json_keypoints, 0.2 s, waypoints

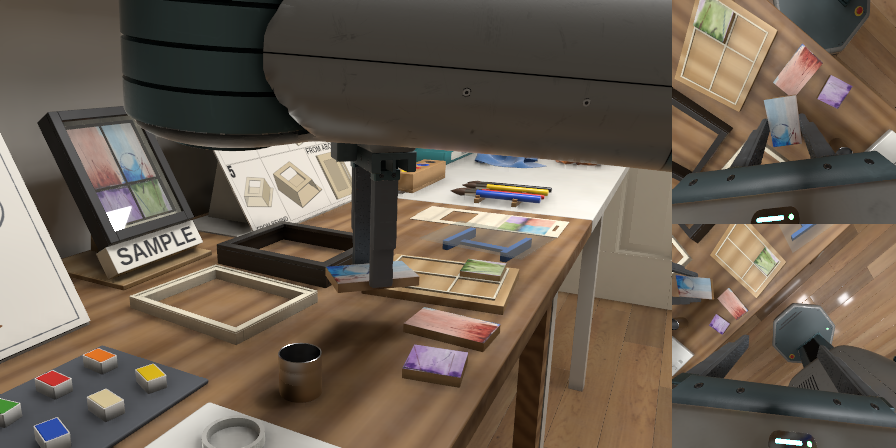R 273 -1 232, 0 -1 -100, -76 -65 1, 128. L 529 114 75, 1 0 -100, -70 72 -1, 55. Base. Camera 243 695 297, 48 -84 -26, -87 -49 -1
{"right": {"points": [273.7, -0.5, 351.6, 329.4, 47.3, 231.2, 217.4, -49.5, 232.0]}, "left": {"points": [527.6, 113.8, 194.6, 503.2, 140.6, 74.2, 555.3, 86.8, 75.0]}, "base": [0.0, 0.0, 0.000]}

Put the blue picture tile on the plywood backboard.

{"right": {"points": [273.7, -0.6, 351.7, 329.3, 47.2, 231.4, 217.3, -49.5, 232.1]}, "left": {"points": [528.0, 74.8, 203.7, 498.8, 86.4, 83.0, 563.0, 64.4, 84.4]}, "base": [0.2, -0.2, 0.000]}
